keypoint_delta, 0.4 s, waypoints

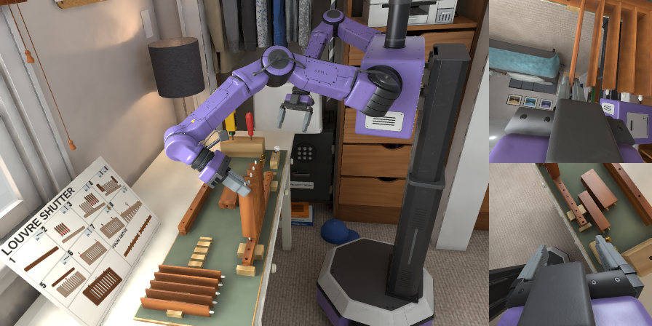R 135 545 1180, -33 77 -55, -85 1 52, 94. L -43 513 739, 75 65 -16, 20 1 98, 7. Base. Camera 746, -4 50 86, 100 9 0

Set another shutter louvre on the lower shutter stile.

R500500500 L501502500499498494501499507 B500500500
